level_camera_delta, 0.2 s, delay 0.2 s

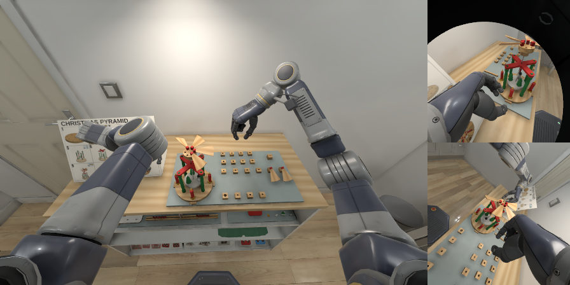R 104 344 412, -1 100 -1, -99 -1 -12, 9, tips 15 30 124, 15 63 125, 6 44 74, -10 40 66, -21 39 59. L -252 466 380, 44 79 -43, -70 0 -71, 28, tips 15 -25 125, 24 -69 125, 7 -68 126, -10 -40 66, -22 -39 60. Base. Camera 618, 0 67 74, 100 0 0

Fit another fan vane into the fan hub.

R573543518501509500502t500499500i499501500m500499500r500500500l500500500 L500500500500500500501t500500500r500500500l500500499 B500500500
